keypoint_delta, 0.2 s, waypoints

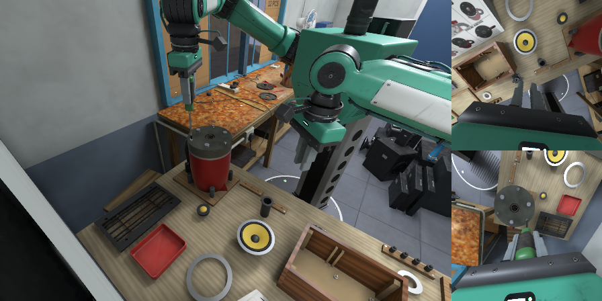R -93 232 544, 0 100 0, -21 0 -98, 29. L 189 305 361, 0 100 0, -26 0 97, 15. Base. Camera 602, 2 61 79, 100 -4 0

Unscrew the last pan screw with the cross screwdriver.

R498500498503499469499499534 L500500500 B500500500
